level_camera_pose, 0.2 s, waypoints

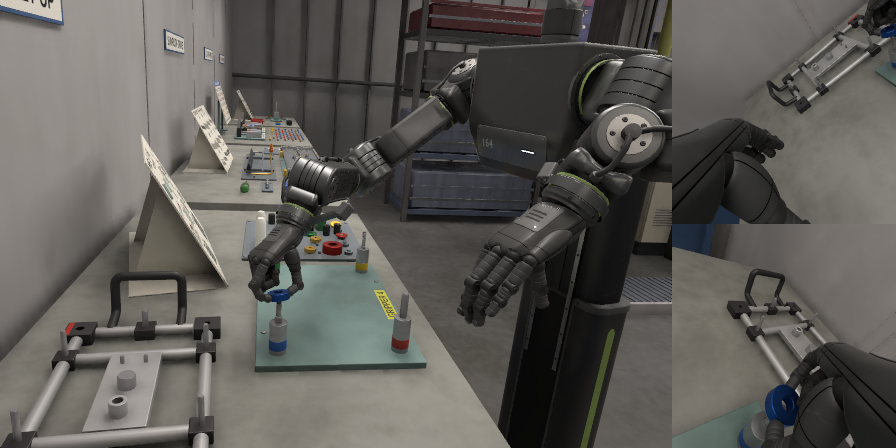R -68 331 694, 12 98 -16, -73 -2 -68, 18, tips 13 17 91, 14 59 92, 6 37 57, -8 35 51, -18 34 46. L 198 223 490, 0 100 0, 94 0 34, 81, tips 13 10 103, 18 -89 104, 3 -90 105, -11 -90 102, -24 -88 86. Base. Camera 1283, 2 28 96, 100 -6 0
R483583424512598484427498432018t500500500i500500500m500500500r500500500l500500500 L550556373500600500594500534081t500500500i500500500m500500500r500500500l500500500 B500500500

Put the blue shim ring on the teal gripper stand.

R483587424512598484427498432016t500501499i500497499
